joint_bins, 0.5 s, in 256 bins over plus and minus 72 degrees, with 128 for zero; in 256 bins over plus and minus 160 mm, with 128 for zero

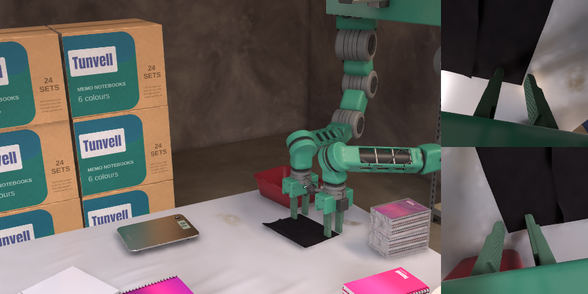R joints -31 -20 47 73 134 126 68, 368 -19 2, 0 -3 -100, 99 15 0, 35. L joints -16 -42 63 76 140 119 74, 346 133 1, 0 0 -100, -99 -14 0, 34. Torso joints 293. Base. Camera 1252 1371 790, -38 -87 -32, -91 42 -4

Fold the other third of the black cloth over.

128 129 127 127 129 127 129 58 128 128 127 128 129 126 129 58 128 128 128 128
